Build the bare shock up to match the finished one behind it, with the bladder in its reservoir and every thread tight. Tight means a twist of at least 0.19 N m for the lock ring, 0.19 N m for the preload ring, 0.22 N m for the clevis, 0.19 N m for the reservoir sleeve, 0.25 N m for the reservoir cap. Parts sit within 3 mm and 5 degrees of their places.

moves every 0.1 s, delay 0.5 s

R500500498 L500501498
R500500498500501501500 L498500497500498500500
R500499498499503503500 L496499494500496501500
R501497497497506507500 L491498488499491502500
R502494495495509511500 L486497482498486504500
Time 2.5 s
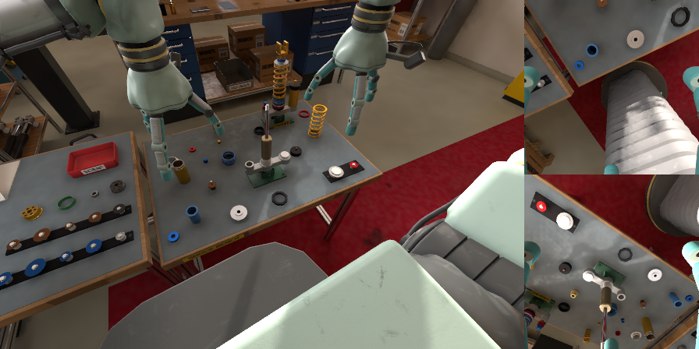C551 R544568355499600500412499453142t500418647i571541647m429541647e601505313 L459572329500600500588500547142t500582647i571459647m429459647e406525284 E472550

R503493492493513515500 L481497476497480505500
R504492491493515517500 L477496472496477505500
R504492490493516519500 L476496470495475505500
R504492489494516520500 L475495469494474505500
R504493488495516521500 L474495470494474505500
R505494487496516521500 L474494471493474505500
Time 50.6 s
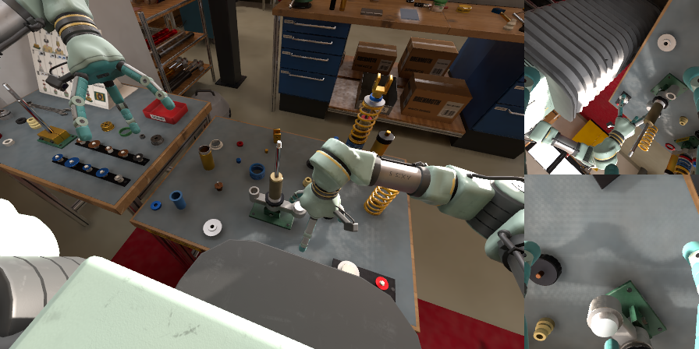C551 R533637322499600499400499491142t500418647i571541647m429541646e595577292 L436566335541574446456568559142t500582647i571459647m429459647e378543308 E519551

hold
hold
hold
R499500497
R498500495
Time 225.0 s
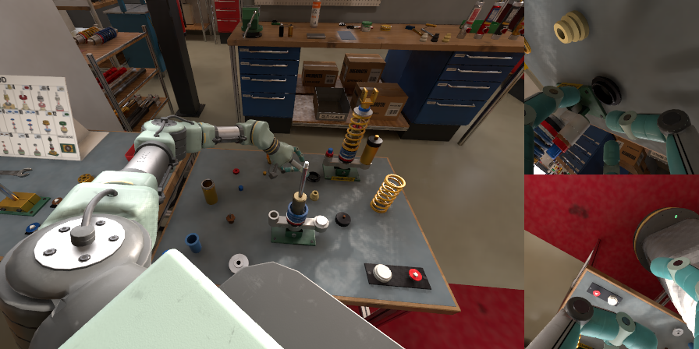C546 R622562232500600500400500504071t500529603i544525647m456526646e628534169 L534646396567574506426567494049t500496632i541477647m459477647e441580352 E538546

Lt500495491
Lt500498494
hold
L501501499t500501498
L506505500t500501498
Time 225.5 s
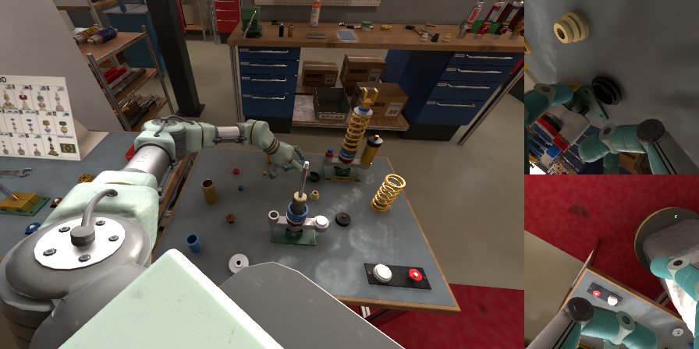C546 R621562232500600500400500504072t500529602i544525647m456526646e628534169 L533646396567574506426567494068t500475609i544475647m456475647e441580352 E538546

L513510501
L523520503t500501497
L530530504t500501497
L527536504
L519536502t500500499
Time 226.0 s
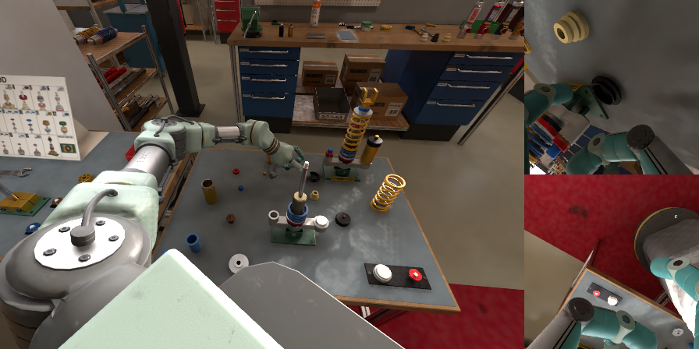C546 R622562232500600500400500504072t500529602i544525647m456526646e628534169 L534646396567574506426567494070t500473601i544475647m456475647e441580352 E538546

L509530501
L502523500t500499501
hold
L499507499t500499502
hold
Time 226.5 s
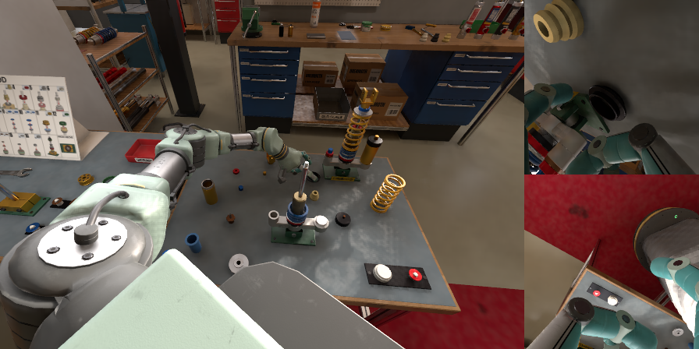C546 R621562232500600500400500504071t500528603i544525647m456526646e628534169 L543656398567574506426567494069t500474597i544475647m456475647e454587351 E538546

Lt500500502
Lt500500502
Lt500500503
Lt500499502i491506500m509506500
Li489506500m511506500
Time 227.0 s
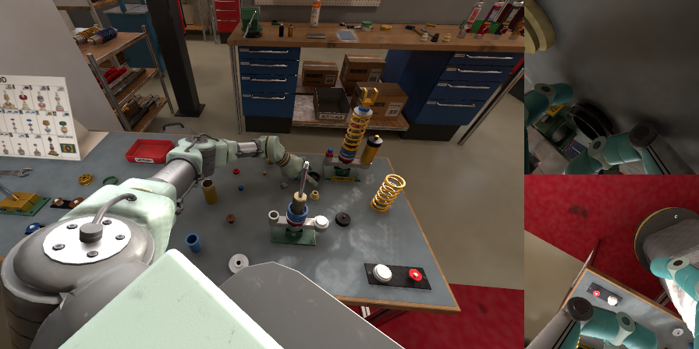C546 R621562232500600500400500504072t500529602i544525647m456526646e628534169 L544662398567574506426567494070t500472599i544475647m456475647e457591349 E538546

hold
Li492505500m507504500
Li491506499m508505499
Li489508498m510507498
Li488509497m512507497
Li488509497m513507497
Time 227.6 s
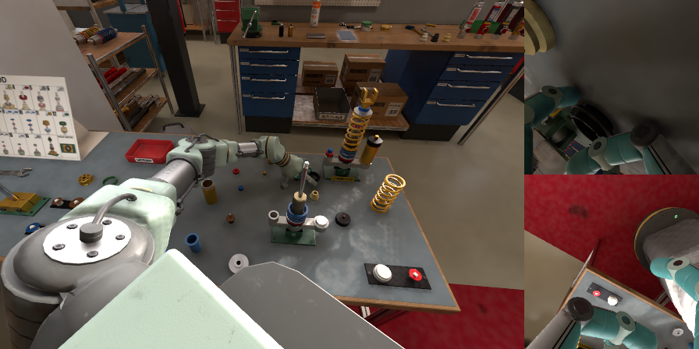C546 R621562232500600500400500504072t500529602i544525647m456526646e628534169 L544662398567574506426567494059t500471603i536478647m464479647e457591349 E538546

Lm514506496
hold
hold
hold
L498496500
L498486500500501500500
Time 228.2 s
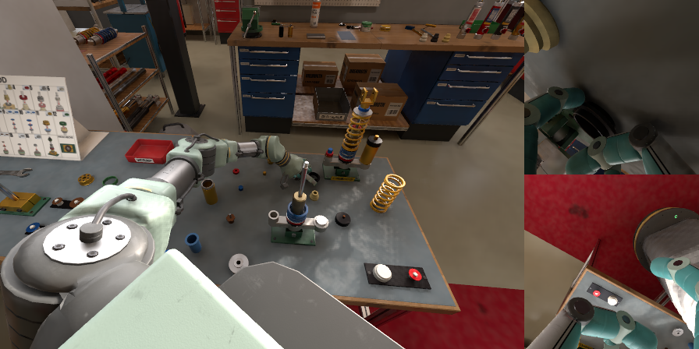C546 R622562233500600500400500504072t500529602i544525647m456526646e628534170 L544661398567574506426567494054t500471602i534482647m466482647e457591350 E538546

L498470497500502500500
L498453494500504499500
L497441488500506499500
L496435482500507499500
L496432476500507499500
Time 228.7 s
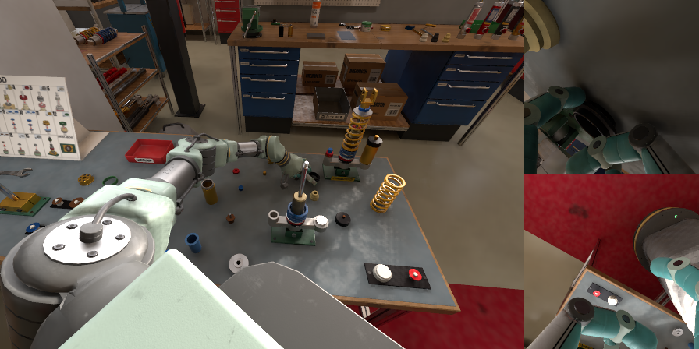C546 R621562233500600500400500504071t500529603i544525647m456526646e628534169 L544661398567574506426567493053t500471602i535484647m467484646e457590350 E538546

L496429471500507499500
L495429467500507499500
L494430465500507499500
L493433462500507499500
L491435459499506499500
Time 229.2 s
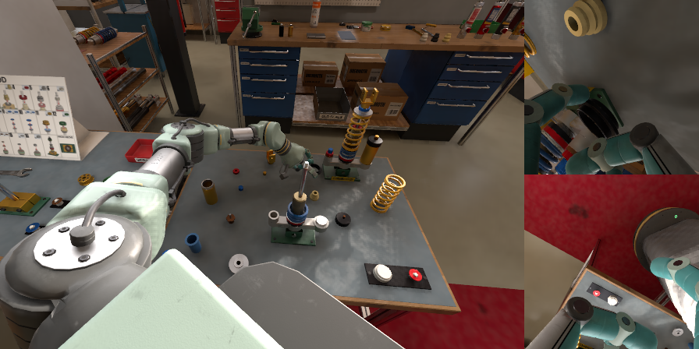C546 R621562232500600500400500504071t500529603i544525647m456526646e628534169 L544645395568573503427568497052t500471602i535487647m468485646e450581353 E538546

L488435455499506499500
L484436453499505499500
L480439451500505499500
L477443449500505499500
L475449448500505499500
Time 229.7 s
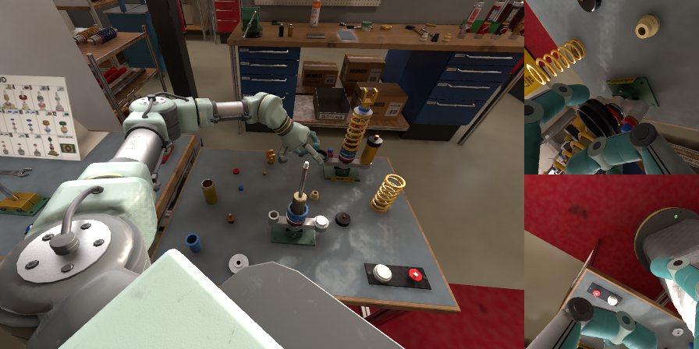C546 R621562232500600500400500504072t500529602i544525647m456526646e628534169 L542615382569572497428569505052t500471602i535487647m468485646e436564354 E538546

L473454448e472479488
L469463448499504499500e471483486
L467472450
L467484456
L472493465500502500500
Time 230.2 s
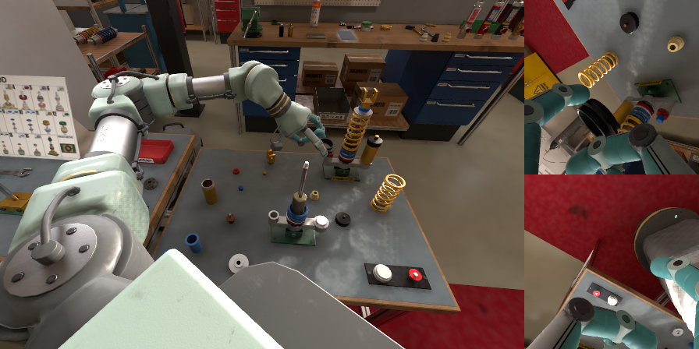C546 R622562232500600500400500504071t500529603i544525647m456526646e628534169 L535591364569572492429570509052t500471602i535487647m468485646e425554351 E538546

L478504475
L484513483
L490521490499501500500
L495528495
L498538498
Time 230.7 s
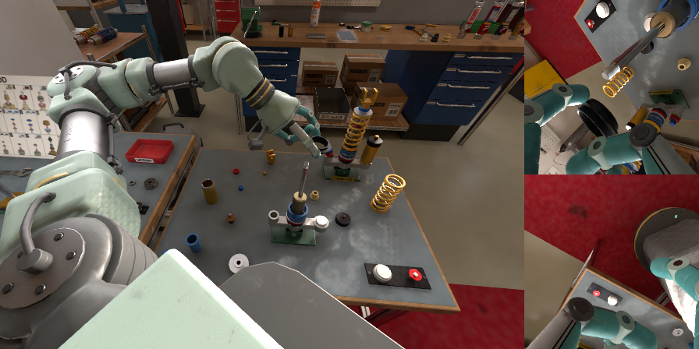C546 R622562233500600500400500504071t500528603i544525647m456526646e628534170 L524578345570571490430571511052t500471602i535487647m468485646e413549345 E538546

L499549499
L499559499
L498564499
L498559498
L498547497e502511501
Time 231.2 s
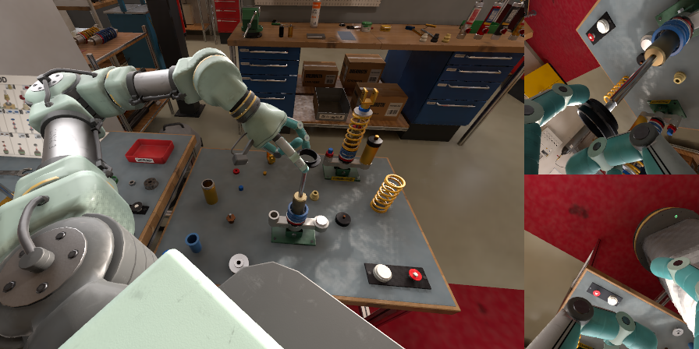C546 R622562233500600500400500504072t500529602i544525647m456526646e628534170 L519584340570571488430570512052t500471602i535487647m468485646e408552342 E538546

L498530496
hold
L499506498
hold
hold
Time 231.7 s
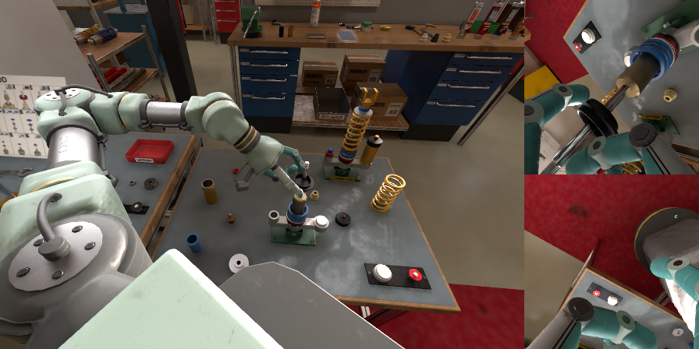C546 R622562233500600500400500504072t500529602i544525647m456526646e628534170 L519606340569571488430571512052t500471602i535488647m468485646e408559342 E538546

hold
hold
hold
L501502500499500498500
L502504501498500496500
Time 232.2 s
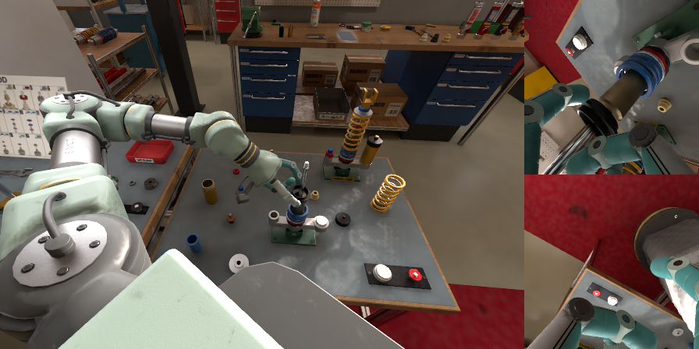C546 R622562233500600500400500504071t500529603i544525647m456526646e628534170 L519611339569571488430571512052t500471602i535488647m468485646e408560342 E538546

L502505501497500495500
L502506501
L501506500
L500507500
L500507499500500499500
L499506500
L499506500
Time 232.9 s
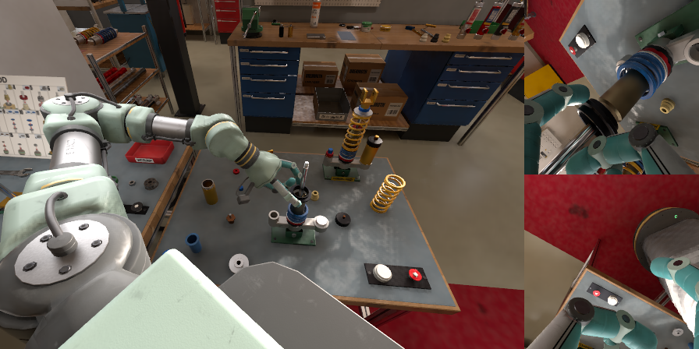C546 R622562233500600500400500504071t500529603i544525647m456526646e628534170 L519612339572568486433573510052t500471602i535488647m468485646e408561342 E538546

L499507500
L499509500
L499510500
L499509500
L499509500
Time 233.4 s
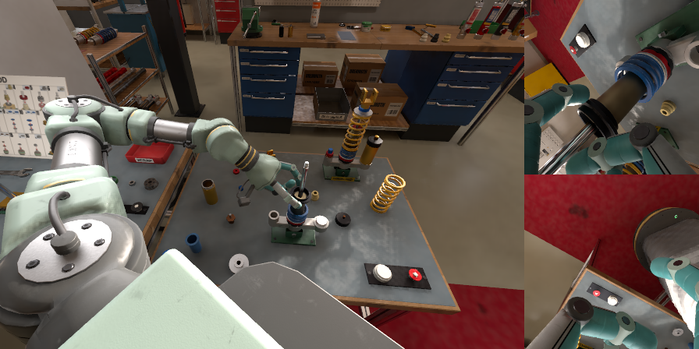C546 R622562233500600500400500504071t500529603i544525647m456526646e628534170 L520614340573567486434574510052t500471602i535488647m468485646e408562342 E538546

L499508499
L500509499
L500509499
L500509499
L500508499
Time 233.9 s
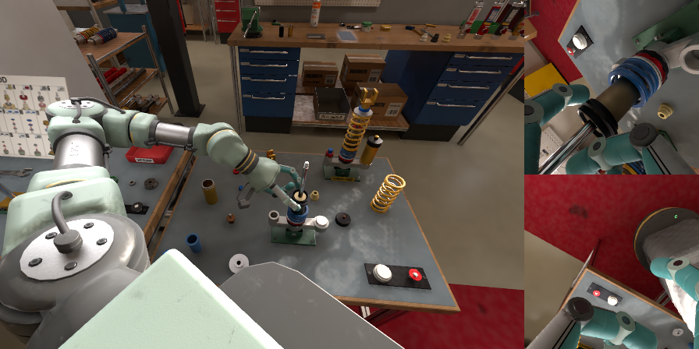C546 R622562233500600500400500504072t500529602i544525647m456526646e628534170 L519618340573567486434574510052t500471602i535488647m468485646e408563342 E538546

L500507499
L500507499
L500508499
L500509499
L500510499
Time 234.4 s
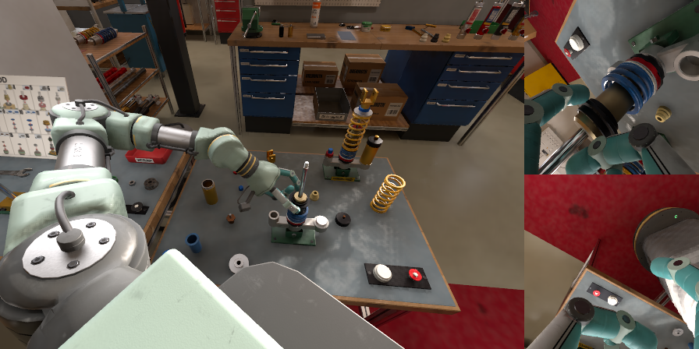C546 R622562233500600500400500504071t500529603i544525647m456526646e628534170 L520620340573567486434574510052t500471602i535488647m468485646e409564342 E538546

L500510500
L500509500
L499509500
L499509499
L499509499
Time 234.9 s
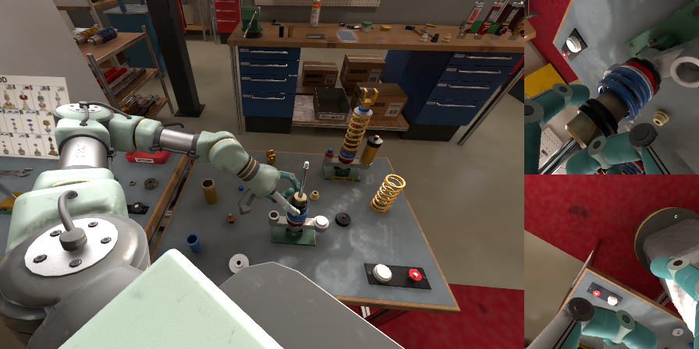C546 R622562233500600500400500504071t500528603i544525647m456526646e628534170 L520624340573567486434574510052t500471602i535488647m468485646e409565342 E538546

L499509499
L499508499
L499507499
L499506499
hold
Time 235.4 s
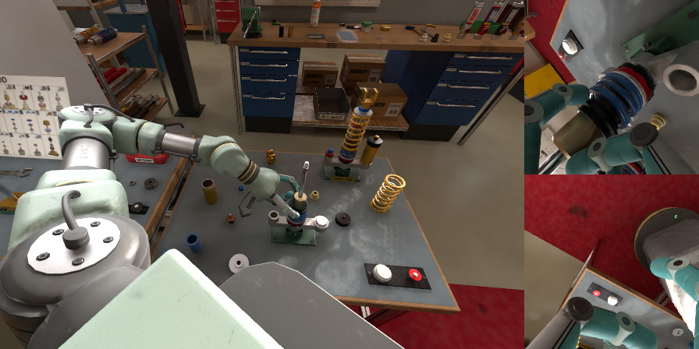C546 R622562233500600500400500504071t500529603i544525647m456526646e628534170 L520627340573567486434574510052t500471602i535488647m468485646e410567342 E538546

hold
L500502499
hold
hold
Li510494500m491495500
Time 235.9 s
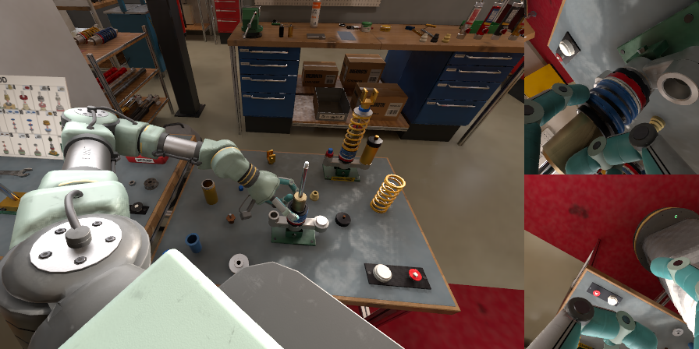C546 R622562233500600500400500504072t500529602i544525647m456526646e628534170 L520629340573567486434574510052t500471602i535487647m468485646e410567343 E538546

Li512493501m488493501
Li514492501m486492501
Li510493500m488492500
Li501495499m496496500
Li497497499m501498500
Lm503500500
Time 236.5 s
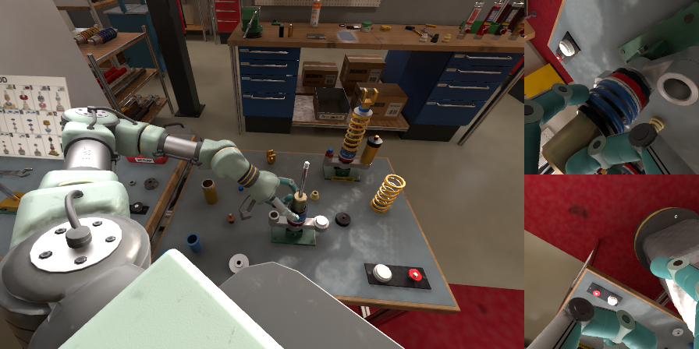C546 R622562233500600500400500504071t500529603i544525647m456526646e628534170 L520629340573567486434574510056t500471602i538485647m465483646e411568343 E538546

Li498499500
Li498499500
Lm501500500
Li499499500
hold
